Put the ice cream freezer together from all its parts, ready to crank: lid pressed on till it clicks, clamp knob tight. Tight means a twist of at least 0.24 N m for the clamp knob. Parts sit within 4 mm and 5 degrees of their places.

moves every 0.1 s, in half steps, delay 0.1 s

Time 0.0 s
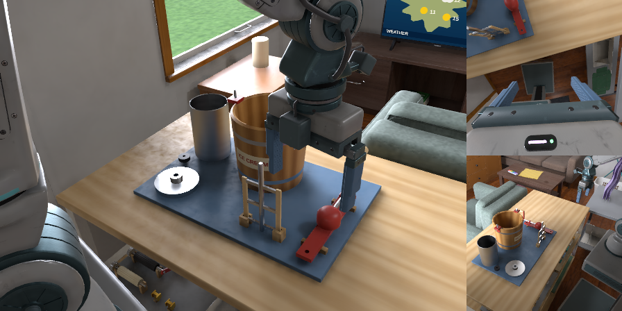C534 R523591362501600500569499428110e452489330

hold
B505500501
B518500504
B532500507
B537500509
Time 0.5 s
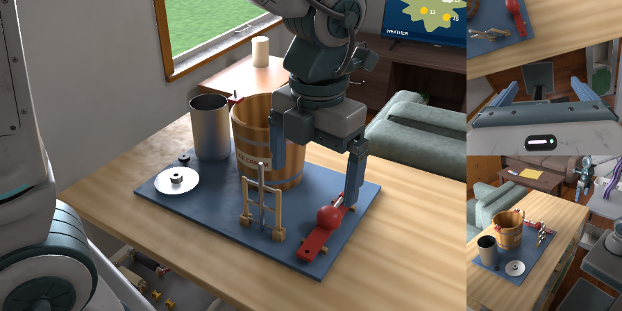C534 R528590367501600500570499428110e457489335

B531500508
B516500505
hold
hold
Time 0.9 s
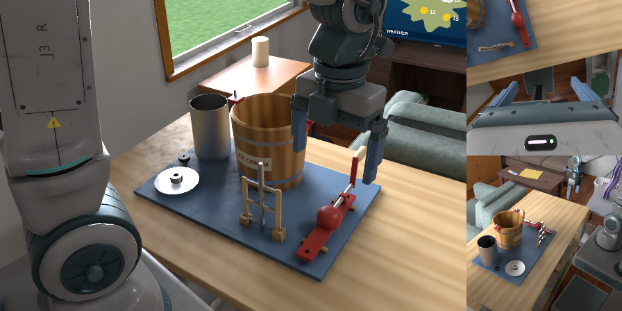C534 R533591375501600500571499429110e463489342

hold
hold
hold
hold
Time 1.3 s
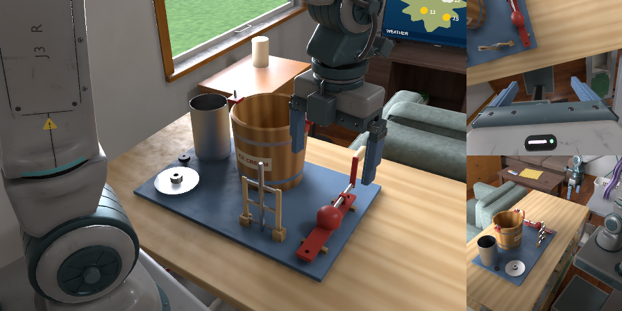C534 R533591375501600500571499429110e463489341

R499468504500504500500
R494440513500510500495
R481442536500518500500
R469464564500524500491
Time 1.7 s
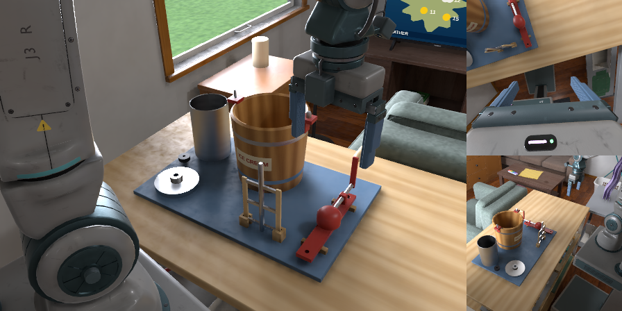C534 R531581378501600500565499424105e459489340

R461494585499524502500
R455516591499520502494
R454526595500518500500
R454528595500520500494
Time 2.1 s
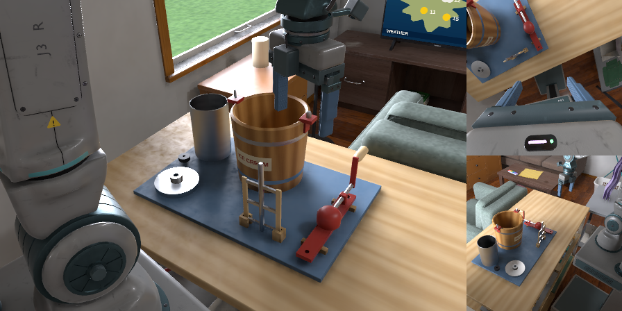C534 R523582395500600499554499416093e460489342

R454528595500520500500
R456528596500520500494
R454528595502518501500
R454528595502518501495
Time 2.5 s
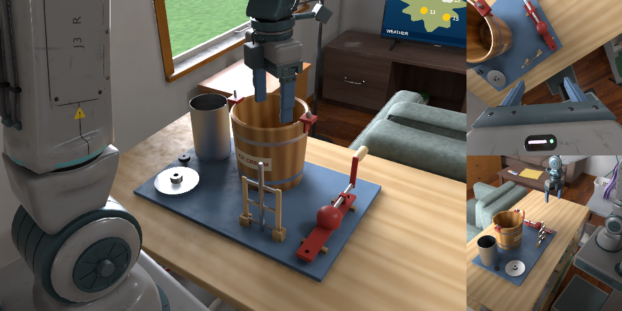C534 R512589419500600499539499408081e468491354

R456528596502520501500
R456528596500520500494
R454528593500520500500
R454528593502518501494
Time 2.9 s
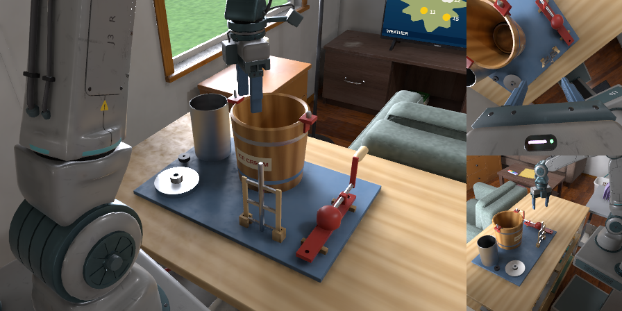C534 R503595440500600499525499403070e473496368

R456528596502518501500
R456528596500520500494
R454528595501520498500
R454528595502518499494
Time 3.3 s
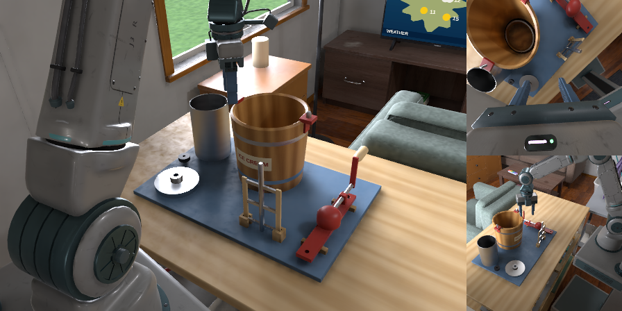C534 R493601460500600499510499401058e474504384

R454528595502518501500
R456528596502520501495
R456528596500520500500
R454530593500520500493
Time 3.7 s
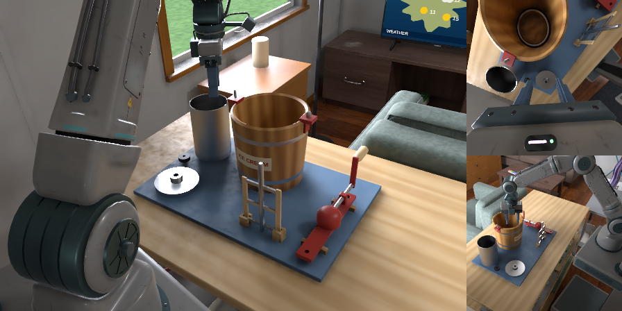C534 R483607481500600499496499400047e471516401

R457538592502522501500
R461548585502524499500
R472562563502520499500
R480570540502514501500
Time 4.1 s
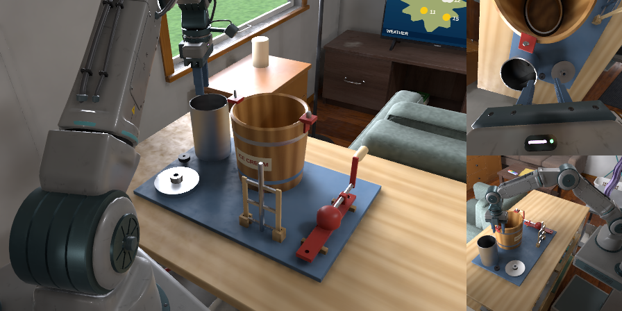C534 R475618499500600499480500402040e466532415

R493560519502510501500
R498544506500506500500
R500522500
R502506499502502501500
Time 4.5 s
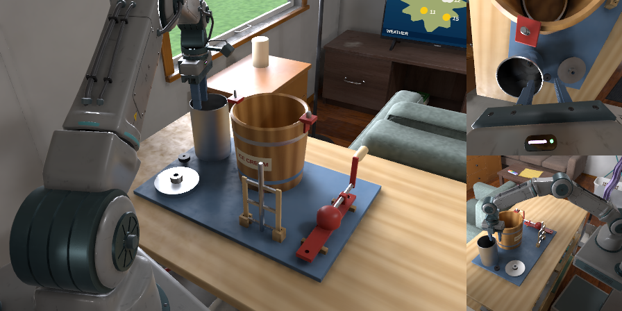C534 R474628501500600499475499403040e466539419

R502498499
hold
hold
hold
R497520503500498500500
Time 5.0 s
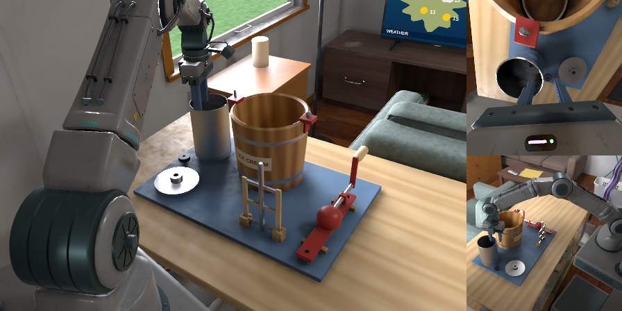C534 R474628501500600500474500403040e466538419

R496540507
R496550507
R499544504501500498500
R500536500
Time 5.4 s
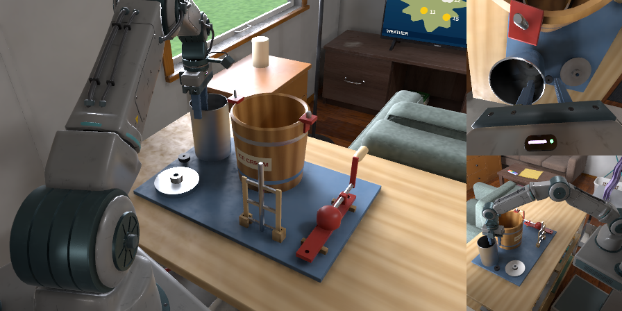C534 R473637503500600500475500403040e465543422

R501528498
hold
R500504500
R500500500
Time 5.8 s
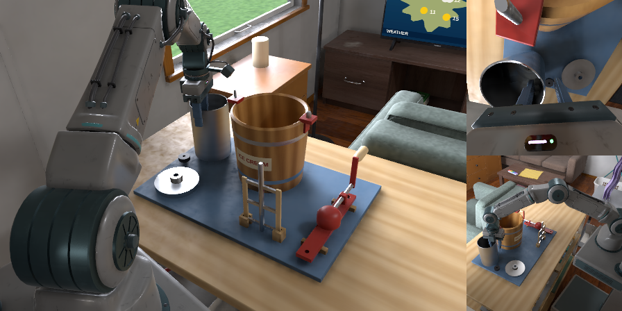C534 R473640502501600500475501403040e465545422

R500500500500500500460
hold
hold
hold
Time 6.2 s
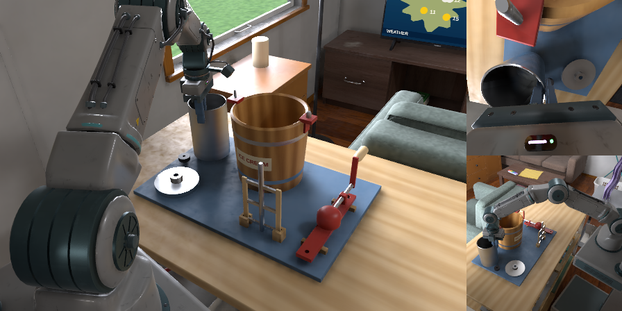C534 R473641503501600501475501403004e465545422

hold
hold
R501470498
R501438498e506472487
R501408502
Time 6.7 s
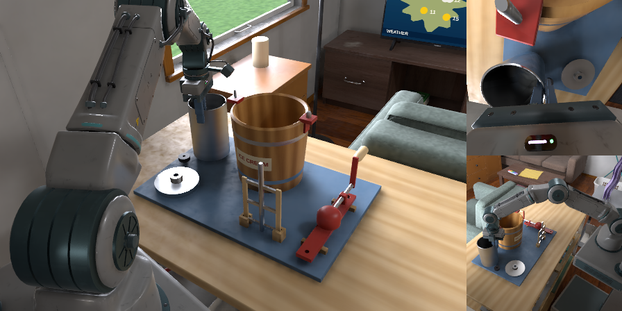C534 R473639502501600499475500403004e465544422

R501394502
R499390502
R500390500
R500392500
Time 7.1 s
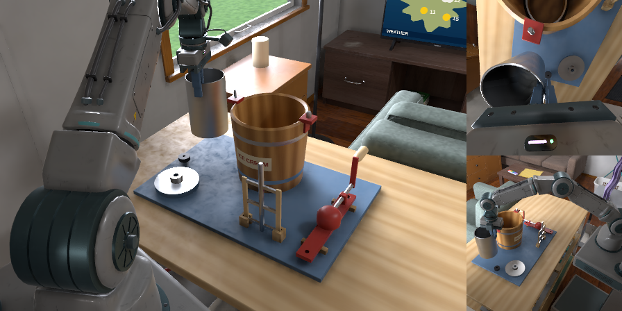C534 R473615502501600500475500403004e465534417

R502392501
R507396496
R518398488
R536406477
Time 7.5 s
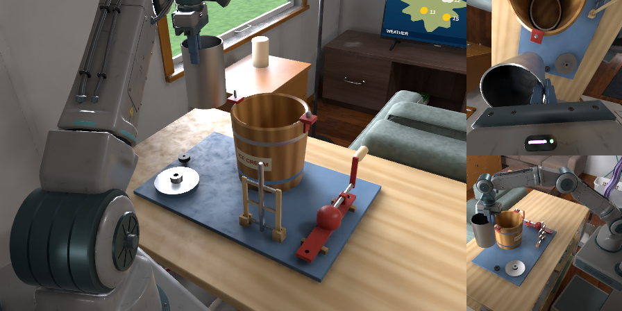C534 R474595502500600500475500403004e465531415

R552418465
R563442454500500500500
R567464448
R561482455
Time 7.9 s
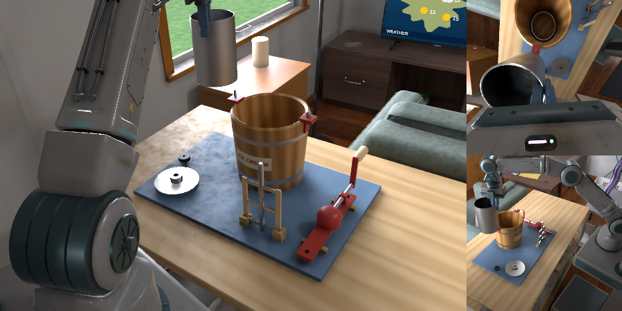C534 R486578493500600499475499403004e470521406

R553492461
R555498460
R561500453
R572502446
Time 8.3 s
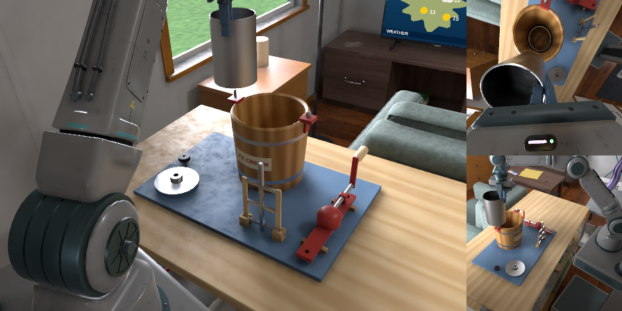C534 R498577484500600499475499403004e475515399

R579508442
R566526452e531482465
R545544465e523490478
R521544483
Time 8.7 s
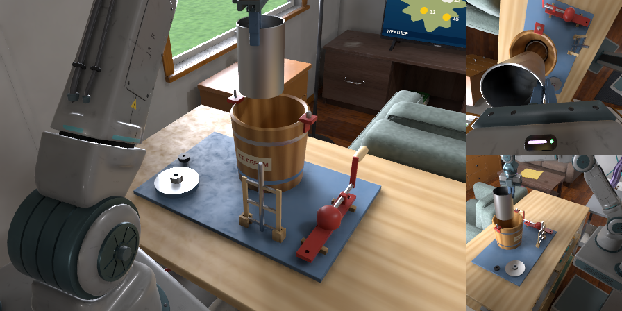C534 R513581473500600499475499403004e480512392

R506534495
R498518499
hold
hold
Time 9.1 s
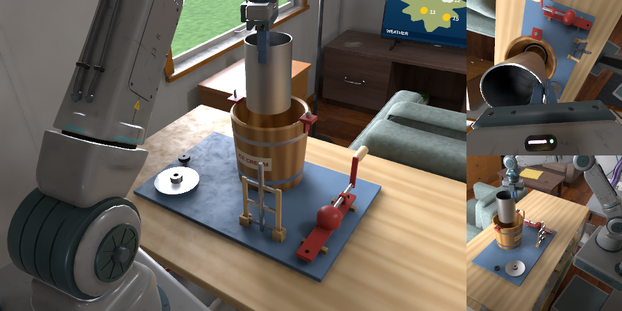C534 R514588472500600499475499403004e481512392

R500496500
R502502499502500499500
R504528495504500499500
R506556493506500500500
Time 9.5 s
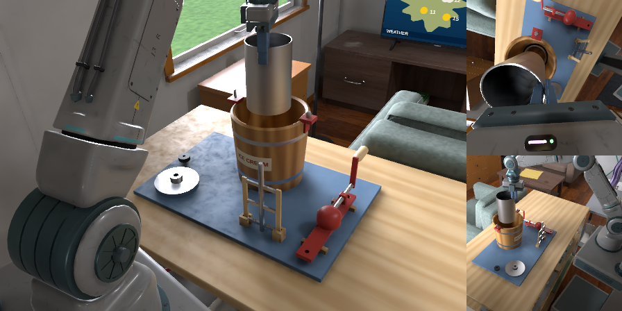C534 R515589472501600500475500403004e481512392

R504576495
R502584499
R500588500
R500588500
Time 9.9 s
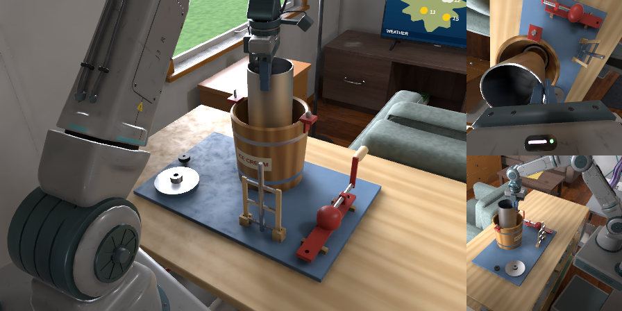C534 R515609471501600502475502403004e483515395

R500586500
R500584500
R500572500
R500556500
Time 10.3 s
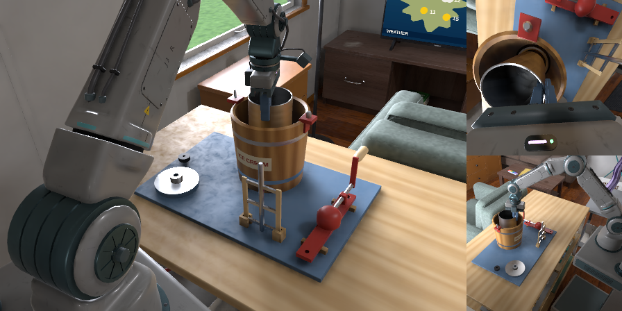C534 R515625471501600501475502403004e485520400

R500538500
R498528499
R498524499
R500520500
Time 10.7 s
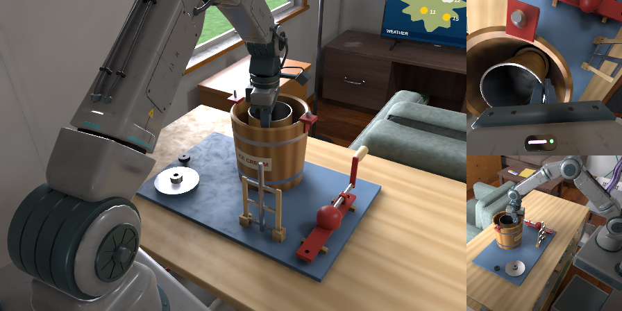C534 R515634471501600502475502403004e487525403

R500510500
R499502502502500499500
hold
hold
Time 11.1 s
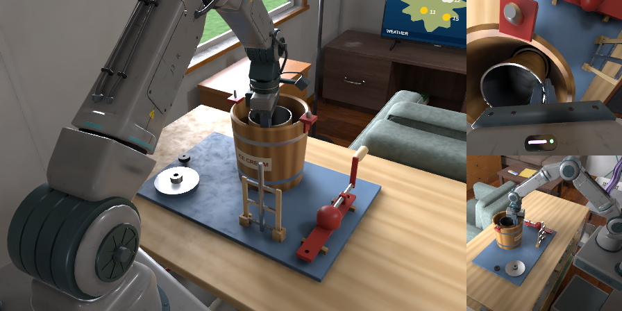C534 R515637471501600501475501403004e487526404

hold
R499500502502500501518
hold
hold
hold
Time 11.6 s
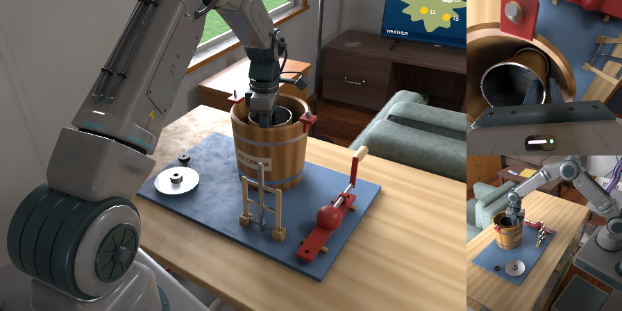C534 R515637471501600501475502403022e487527404

R501484498
R501452498
R500422492500488500500
R498404477498468499500e497450451
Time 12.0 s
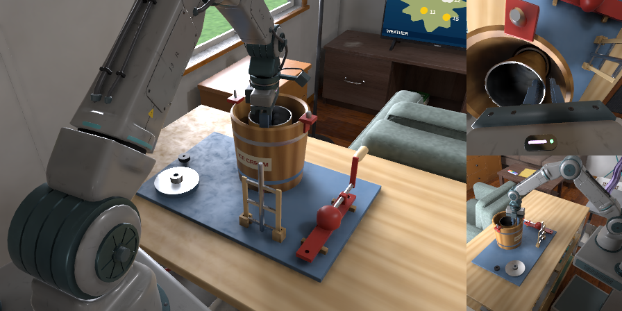C534 R515630471501600502476502403022e486522401

R497412451498454499506e500442435
R495436424500444500500
R493460402500442500510
R491476393500448500500
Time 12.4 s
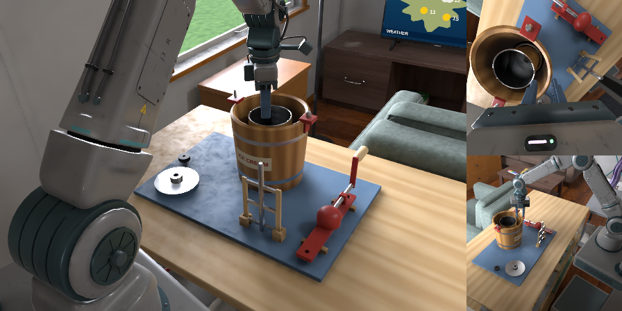C534 R514614459501600502512502401034e485508385

R490488389498450499507
R490496391498446499500
R492514406498446499500
R495544432498448499500
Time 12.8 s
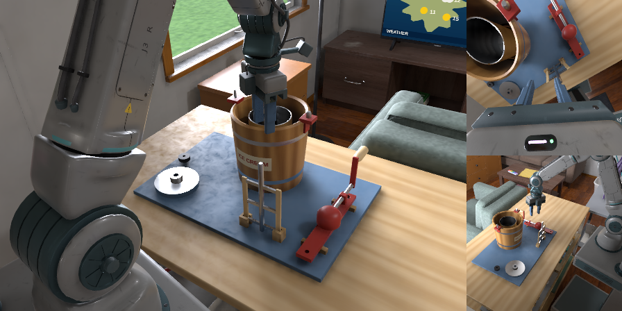C534 R512611435501600502549501413041e482499369

R497558462498458499500
R500552485498474501500
R499532496499488502504
R501514498500496500500
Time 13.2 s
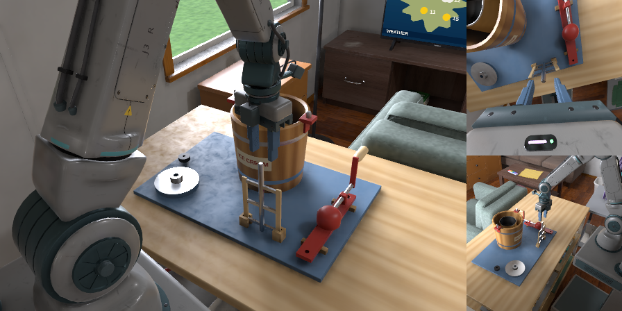C534 R511622428500600501570501429041e486501371

hold
R500500500500500500497
hold
hold
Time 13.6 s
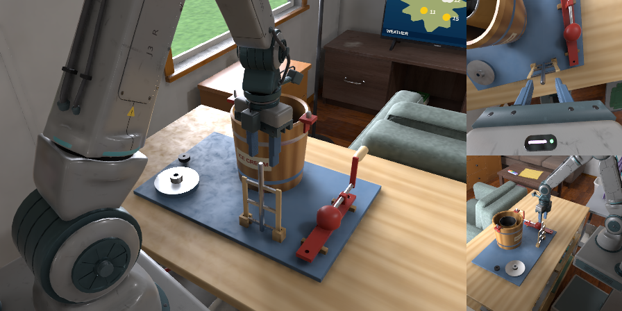C534 R511623428501600501571501430042e486502371

R500498500
hold
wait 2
R494520498
R490540499498502499500
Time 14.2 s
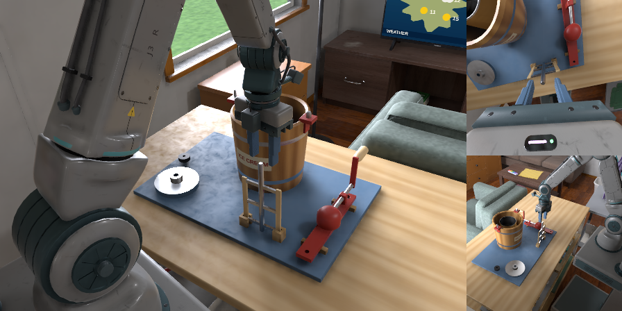C534 R511623428501600502571501430042e486502371

R492548500
R496546499
R499536498
R500526500
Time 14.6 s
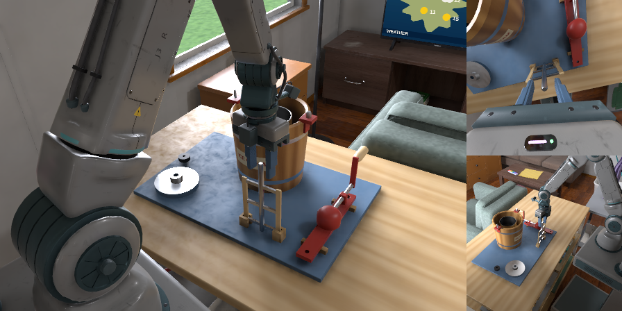C534 R510633428501600500571500429042e489506377

R500514500
hold
R500500500
R500500500500500500460
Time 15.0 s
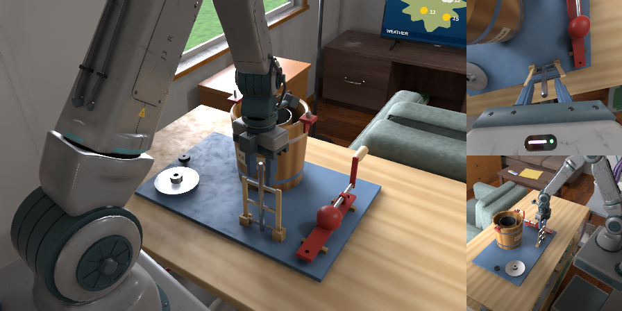C534 R510636428501600500571500429042e490507378

R500500500500500500460
R500500500500500500475
hold
hold
hold
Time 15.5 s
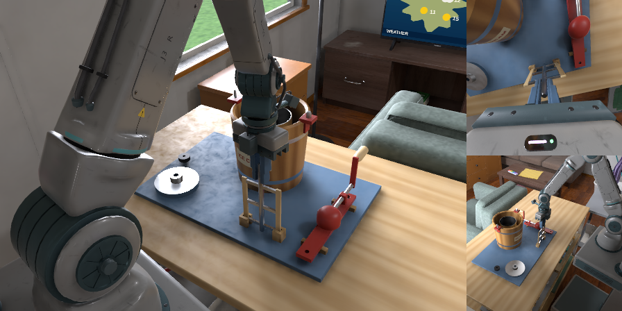C534 R510636428501600500571500429012e490507378

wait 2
R500470500
R500438500
R500410500
R501398502
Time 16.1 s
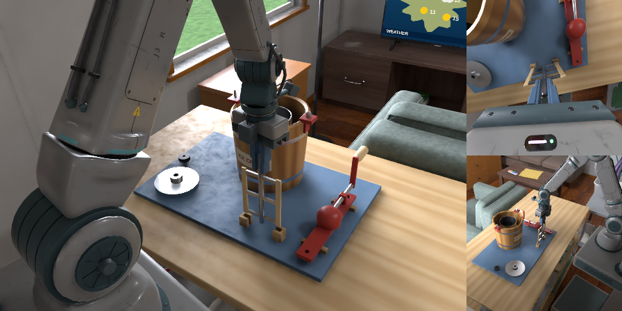C534 R510625428501600500571500429012e486502372

R502392513
R504392522
R506398537
R510406553
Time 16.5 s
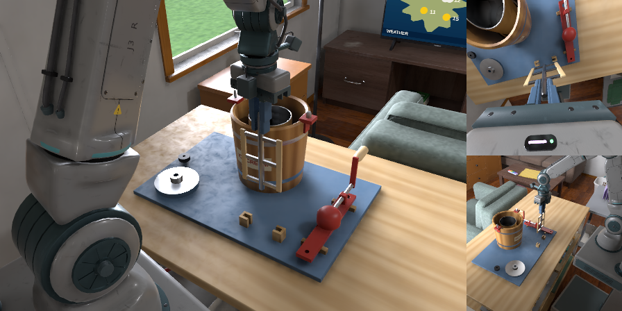C534 R511602433501600500570500429012e478497365

R512418568
R513430577e523518529
R513446577e528524539
R514458573
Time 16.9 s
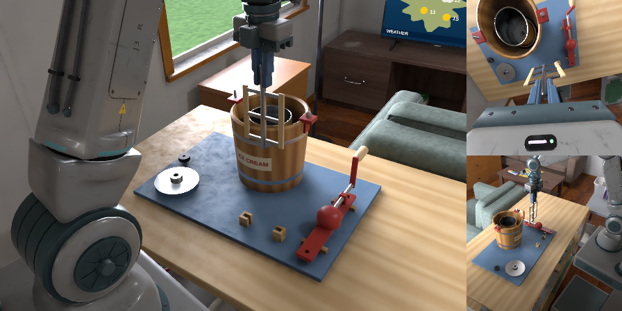C534 R513586448501600500570499429012e482500370

R510470565
R509476561
R512472572
R516470588
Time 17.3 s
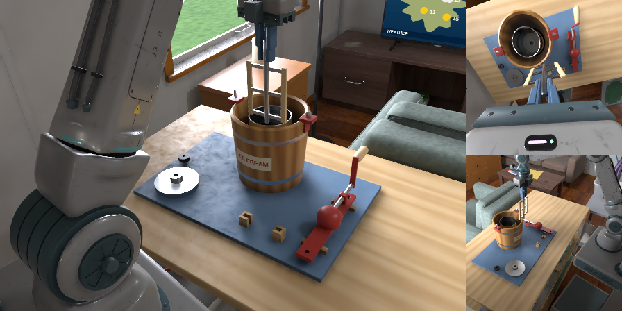C534 R516580463501600500570500429012e486507381

R516484596
R515502594
R511532570
R509558542
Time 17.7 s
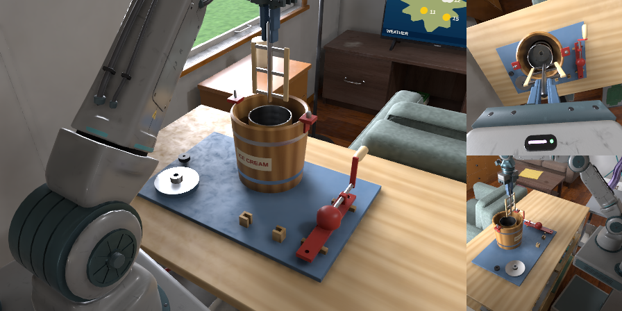C534 R519581481501600500570499429012e490522398

R505556518
R501540504
R500520500
hold
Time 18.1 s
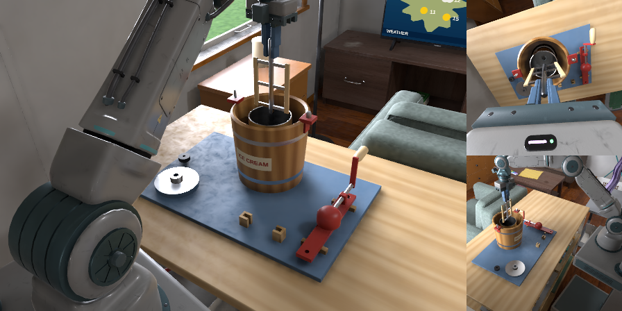C534 R520590484501600500570500429012e491525400

hold
hold
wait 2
R496510499
R492524498
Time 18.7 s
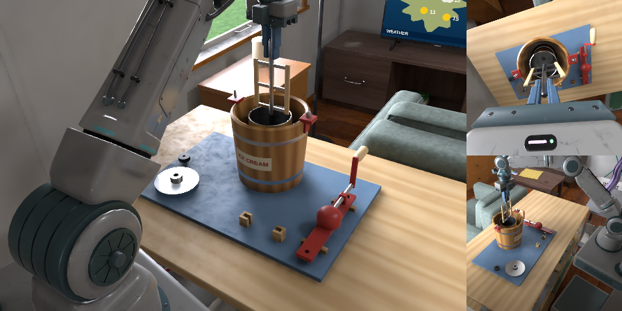C534 R519591484501600500570500429012e491525400

R494538498
R498548499
R500566500
R500580500
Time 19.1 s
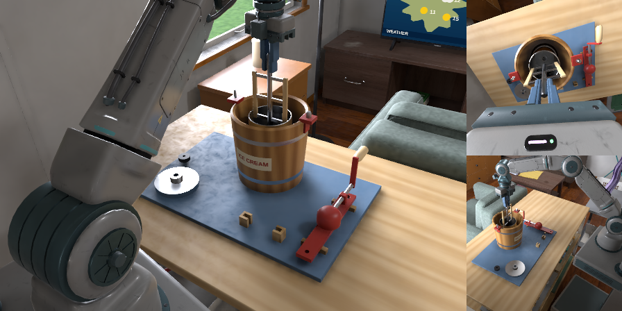C534 R519602484501600500570500429012e492526401

R501588498
R501586498
R500576500
R500562500
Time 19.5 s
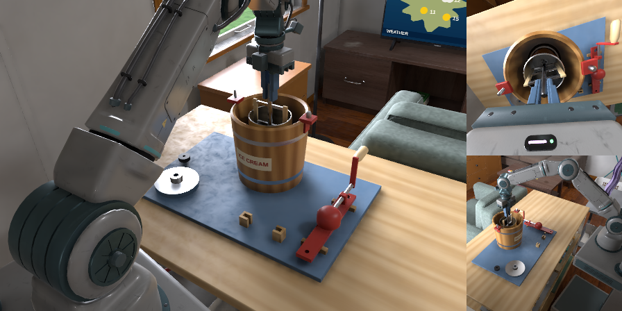C534 R519619484501600500570500429012e493530404

R499546498
R499532498
R500524500
R500522500
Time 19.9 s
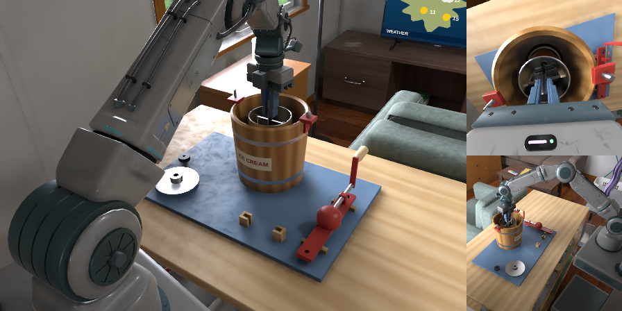C534 R519629484501600500570500429012e495535406

R500512500
hold
hold
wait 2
R500500500500500500523
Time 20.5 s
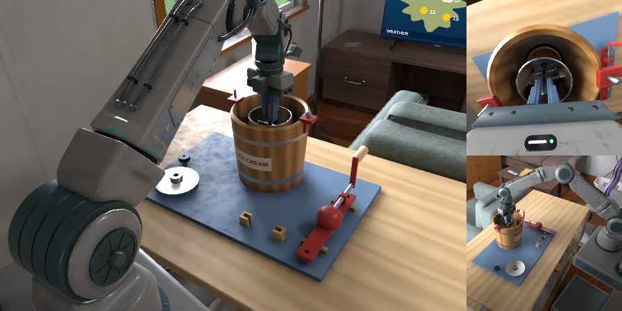C534 R519631484501600500570500429012e495536407

hold
hold
hold
R500484500
